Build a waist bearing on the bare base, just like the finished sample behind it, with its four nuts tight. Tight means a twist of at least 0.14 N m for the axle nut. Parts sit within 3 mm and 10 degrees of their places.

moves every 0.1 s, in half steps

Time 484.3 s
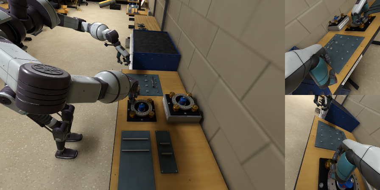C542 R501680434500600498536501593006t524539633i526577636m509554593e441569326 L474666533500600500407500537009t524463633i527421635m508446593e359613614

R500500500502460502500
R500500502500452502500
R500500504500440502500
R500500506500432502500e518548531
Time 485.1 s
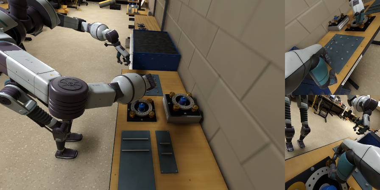C542 R501680435500600501437500578006t524539633i526577636m509554593e448588338 L474666533500600501407500537009t524463633i527421635m508446593e360613614

R498500504496384502500
R498500502494384500500e551490613
R496502502494384500500
R496500500494382500500e536478598
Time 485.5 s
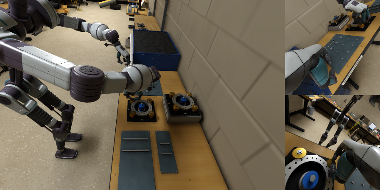C542 R500679436500600502400500507006t524539633i526577636m509554593e457588359 L474666533500600501407500537009t524463633i527421635m508446593e360613614

R496502500492400500500
R500498500492442500500
hold
hold
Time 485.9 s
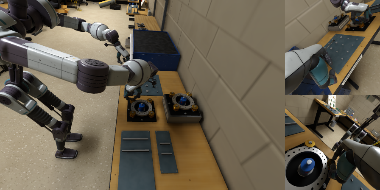C542 R499680436500600500404499471006t524539633i526577636m509554593e460586368 L474666533500600500407500537009t524463633i527421635m508446593e359613614

hold
hold
Rt500501500i500498499
Rt501504500i501495500
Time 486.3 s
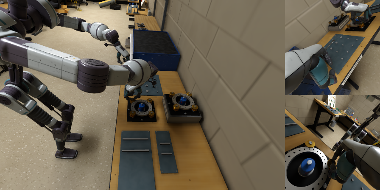C542 R499680435500600499404500472005t524540633i526576635m509554593e460585369 L474666533500600500407500537009t524463633i527421635m508446593e359613614

Rt501505500i501495500
Rt500504500i500495500
Rt500503500i501495500
Rt500503500i500499500
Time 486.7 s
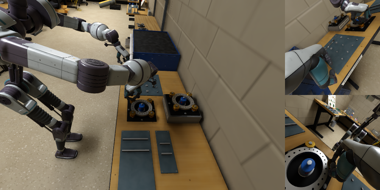C542 R499679435500600499404500472000t524544633i527572636m509554593e460585369 L473666533500600500407500537009t524463633i527421635m508446593e359613614

Rt500499500i500498499
Rt500502498i500496497m500500498
R500502500500502500500t500501498m500500496
R502502500502538500500t500503499i501495498e493504478
R502500500502582498500i501494498m500500496
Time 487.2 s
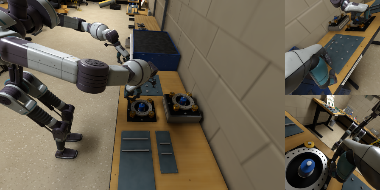C542 R499680436500600499402500480000t524544633i527572635m509554590e460586367 L473666533500600500407500537009t524463633i527421635m508446593e359613614

R504500498502610498500t501504499i501494498m500500496e473516420
R504502498502618500500t501505498i501494497m500500496
R506502498504618500500t501507497i501493497m500500496e456508397
R506502496504618500500m500500496
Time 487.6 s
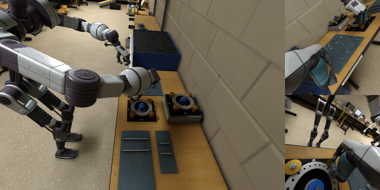C542 R500680436500600498417501556000t524544633i527571636m509554585e454588350 L474666533500600500407500537009t524463633i527421635m508446593e359613614

R504500496504616498500t501508497e444492390
R504502496504614498500i502492496m500501497
R502500496504600498500t501509496m500501497e451472417
R502500496506584498500
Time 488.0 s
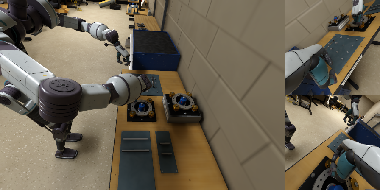C542 R501680435500600497481503598000t524544633i528571636m509555581e444585331 L473666533500600500407500537009t524463633i527421635m508446593e359613614

R500502496504572498500e475458456
R500502498502566498500e487444475
R500502498502556498500e500430494
R500502498502548498500
